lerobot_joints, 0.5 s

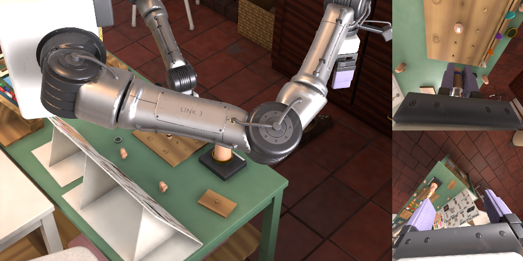R joints 75 21 -56 84 71 -115 54, 590 -122 560, 0 0 -100, 0 -100 0, 94. L joints 36 49 -95 107 37 -62 20, 289 233 111, 0 0 -100, 82 57 0, 17. Torso joints 622. Camera 157 -1083 1350, 9 71 -69, 99 -14 -2
{"right_j1.pos": 74.8, "right_j2.pos": 21.2, "right_j3.pos": -56.2, "right_j4.pos": 83.7, "right_j5.pos": 71.0, "right_j6.pos": -115.4, "right_j7.pos": 53.9, "right_grip.pos": 100, "left_j1.pos": 35.9, "left_j2.pos": 48.5, "left_j3.pos": -95.0, "left_j4.pos": 107.3, "left_j5.pos": 36.8, "left_j6.pos": -62.1, "left_j7.pos": 19.7, "left_grip.pos": 18, "t1.pos": 621.5}

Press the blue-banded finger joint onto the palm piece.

{"right_j1.pos": 74.9, "right_j2.pos": 21.1, "right_j3.pos": -56.1, "right_j4.pos": 83.6, "right_j5.pos": 71.0, "right_j6.pos": -115.5, "right_j7.pos": 53.9, "right_grip.pos": 100, "left_j1.pos": 47.8, "left_j2.pos": 46.8, "left_j3.pos": -89.7, "left_j4.pos": 118.0, "left_j5.pos": 49.5, "left_j6.pos": -77.6, "left_j7.pos": 20.7, "left_grip.pos": 0, "t1.pos": 620.3}
